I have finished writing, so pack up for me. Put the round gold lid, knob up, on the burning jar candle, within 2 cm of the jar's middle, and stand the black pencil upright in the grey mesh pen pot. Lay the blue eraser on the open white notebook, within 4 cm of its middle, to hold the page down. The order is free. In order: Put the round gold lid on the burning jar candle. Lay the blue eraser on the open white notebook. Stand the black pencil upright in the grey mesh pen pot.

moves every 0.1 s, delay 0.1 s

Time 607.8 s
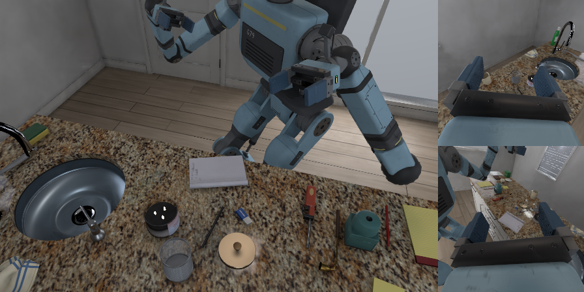C544 R468607509560507420427462443094e443682608 L537592384419507441444525579094e636667397

hold
R500497500 L500497500
R500491500e500491500 L500491500e500491500
R500483500e500482500 L500483500e500483500
R500476500e499477499 L500476501e500477499
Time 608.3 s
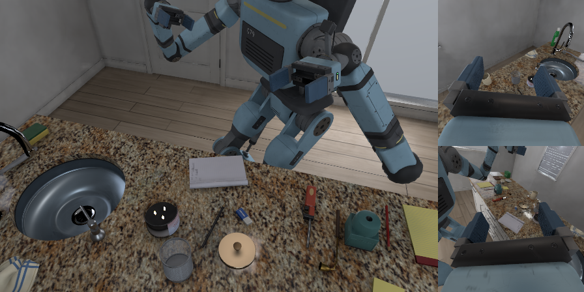C544 R468604508560507420427462443094e443680608 L537589384419507441444525579094e636665396

R500475500e498476499 L500475500e500475498
R500477500e499478499 L500478500e500477499
R500480500e500480500 L500480500e500480500
R500483500e502482501 L500483500e500483502
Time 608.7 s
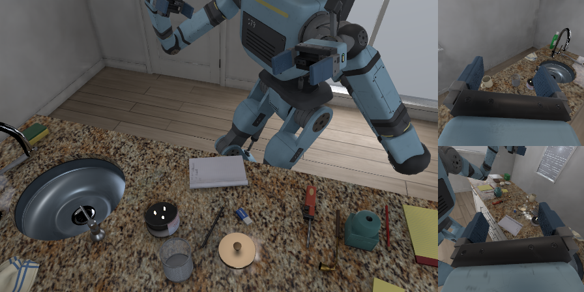C544 R468593509560507420427462443094e442670607 L537579384419507441444525579094e635654396

R500489500e504487503 L500489500e500490504
Le500497503
hold
hold
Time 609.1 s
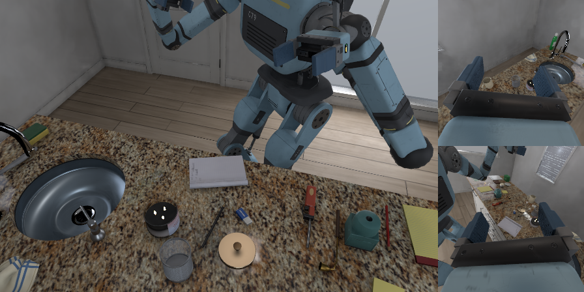C544 R468590509560507420427462443094e443664608 L537575384419507441444525579094e635650397

hold
hold
L499505499501500499460
L498513497503499498460
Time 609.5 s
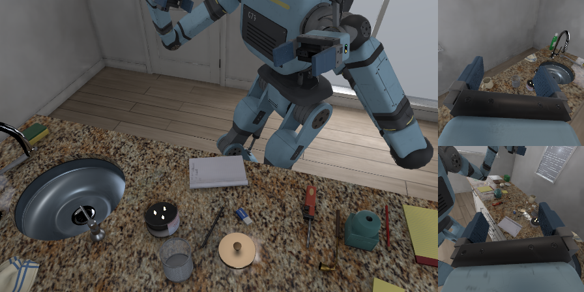C544 R468589509560507420427462443094e443665608 L537575384419507441444525579094e635650397

L496525493505499497460
L494535491507499495477
L492544489509498493500
L491550488510497492500e508513513
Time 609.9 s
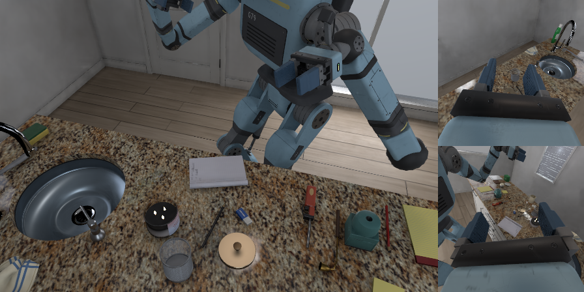C544 R468589509560507420427462443094e443665608 L534590380422520441444521580053e637656401

L491552488510497493500e509512513
L492551488510498493500e507511512
R500500500 L492551488511498492500e505509510
L492551488511497492500e504506508
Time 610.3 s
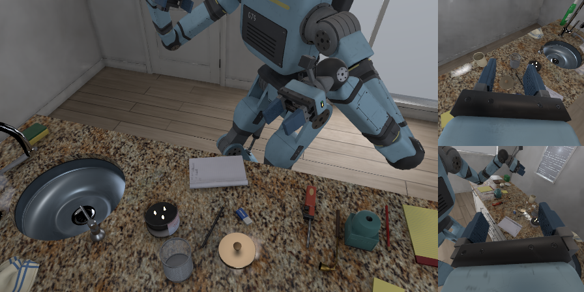C544 R468589509560507420427462443094e443665608 L531611375426535442444516581053e639661406

L492552488510497492500
L492552489510497492500
L492551488510497492500
L492551488510497492500
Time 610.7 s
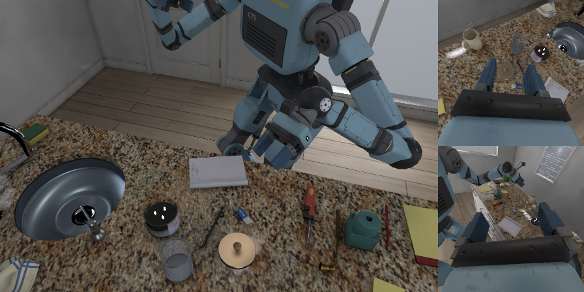C544 R468589509560507420427462443094e443665608 L527634370435553446441510580053e641664409

L492550489510497492500
L492550489510497492500
L492551489510496492500
L492551489510496492500
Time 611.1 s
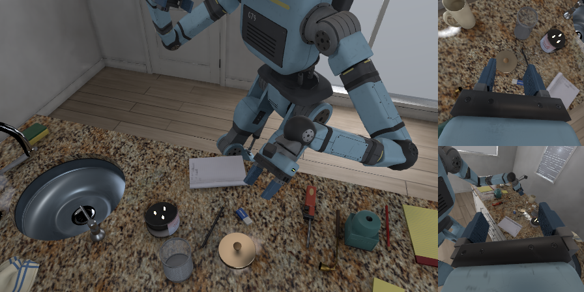C544 R468589509560507420427462443094e443665608 L524657365444568452438505579053e639665409

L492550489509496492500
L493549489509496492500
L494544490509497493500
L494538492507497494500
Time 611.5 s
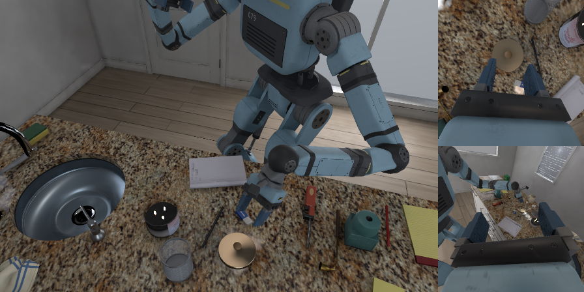C544 R468589509560507420427462443094e443665608 L520679360456581460434501575053e633668409

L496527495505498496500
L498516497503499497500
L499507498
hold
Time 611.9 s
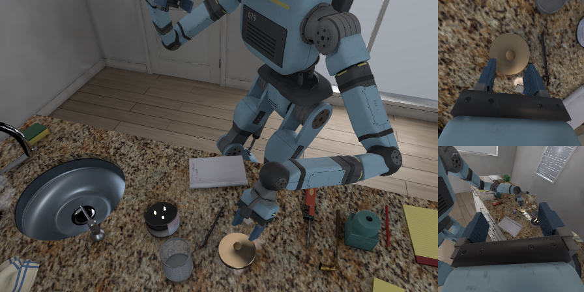C544 R468589509560507420427462443094e443665608 L519690358462586465432500573053e628670408

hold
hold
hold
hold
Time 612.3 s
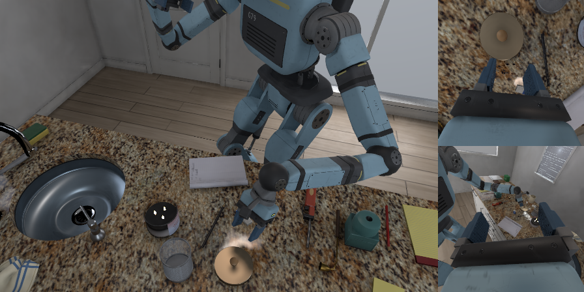C544 R468589509560507420427462443094e443665608 L518690357462586465432501573053e628670408

hold
hold
L498501494
L496503486
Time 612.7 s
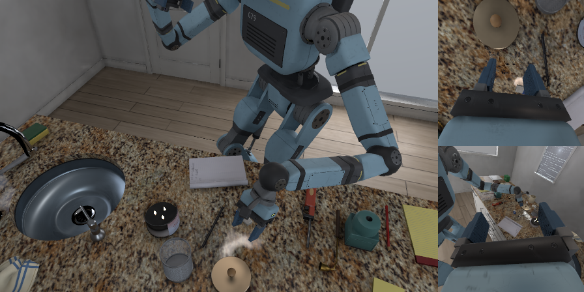C544 R468589509560507420427462443094e443665608 L518690357462586465432501573053e628670408

L491506473
L488509463
L486513459
L485517462
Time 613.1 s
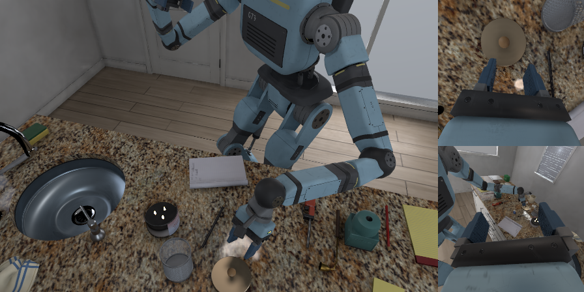C544 R468589509560507420427462443094e443665608 L514693344462586465432500573053e622669405

L486520474
L489520486
L493516493
L495511496
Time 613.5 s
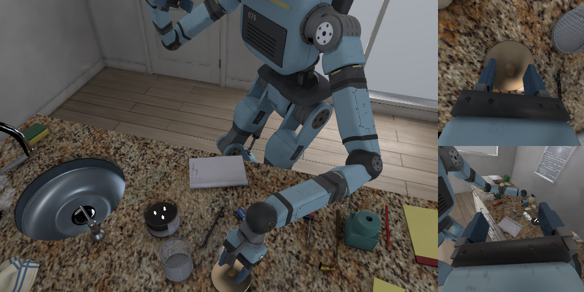C544 R468589508560507420427462443094e443665608 L509701334462586465432500573053e611670403

hold
L499502500
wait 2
L500500500500500500460
L500500500500500500460
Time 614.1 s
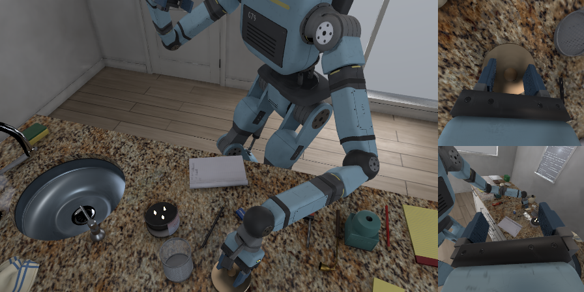C544 R468589509560507420427462443094e443665608 L508704333462586465432501573053e609671403

L500500500500500500460
L500500500500500500460
L500500500500500500473
hold
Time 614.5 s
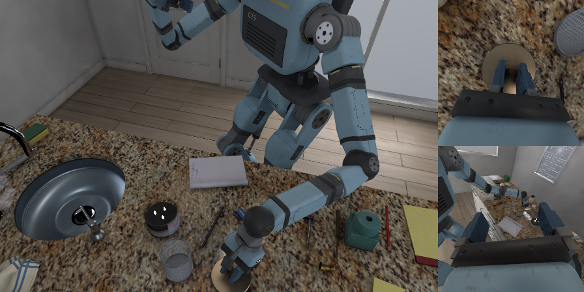C544 R468589509560507420427462443094e443665608 L508704333462586465432500573023e609671403

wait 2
L500494500
L500486500
L500476500
L500470500e500493495
